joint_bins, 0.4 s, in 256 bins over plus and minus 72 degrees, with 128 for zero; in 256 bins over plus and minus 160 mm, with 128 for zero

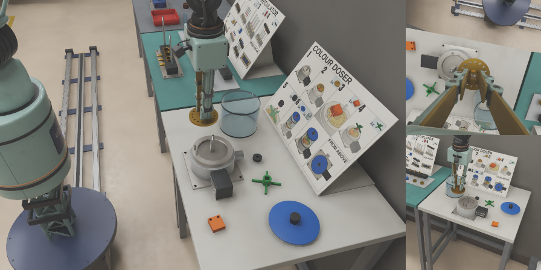R joints 22 27 119 0 34 -24, 619 -235 184, 0 0 -100, -4 100 0, 27. Torso joints 165. Base. Camera 426 -978 786, 18 71 -68, 97 -24 1

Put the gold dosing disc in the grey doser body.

134 131 122 128 130 124 0 128 128 128 128
